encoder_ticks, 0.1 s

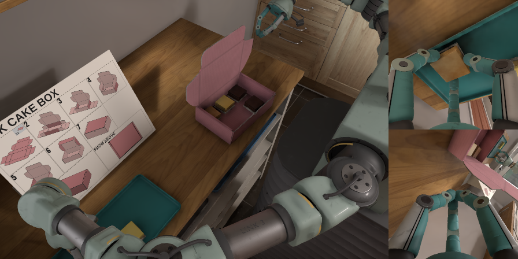R joints 78 70 -71 86 -71 88 85, 502 -320 1014, 14 80 -59, 10 58 81, 0, tips 0 -3 146, 2 7 147, -8 4 146. L joints 100 68 -109 67 -113 99 -121, 482 585 894, 0 0 -100, 3 -100 0, 48, tips 0 27 146, 31 -15 147, -31 -16 147. Torso joints 323. Base. Camera 103 619 1686, 37 -50 -78, -79 -61 1
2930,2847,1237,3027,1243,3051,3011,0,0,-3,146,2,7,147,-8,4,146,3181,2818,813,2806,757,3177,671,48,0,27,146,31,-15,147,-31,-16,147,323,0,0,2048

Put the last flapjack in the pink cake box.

2930,2847,1237,3028,1243,3050,3011,33,0,20,130,-25,-15,120,22,-12,122,3225,2822,807,2816,737,3227,671,34,0,25,145,22,-13,145,-23,-14,145,323,0,0,2048
